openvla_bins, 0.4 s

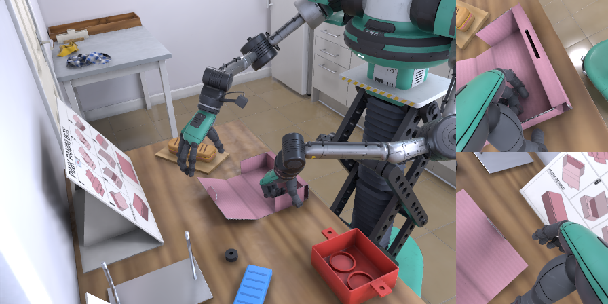R -61 23 1048, 15 79 60, -71 51 -49, 96, tips 15 -11 123, 21 105 124, 4 106 125, -12 105 122, -28 101 104. L 159 132 1026, 27 86 43, 48 26 -84, 32, tips 16 -15 108, 15 -80 109, 6 -43 74, -10 -40 66, -21 -39 59. Base. Camera 690, -8 -83 -55

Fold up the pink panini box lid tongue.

112 101 170 127 111 117 224 128 134 129 128 123 129 128 126 129 128 128 128 128 128 128 131 110 117 131 104 125 109 127 130 130 127 125 130 128 128 128 128 128 128 128 128 128 128 128 128
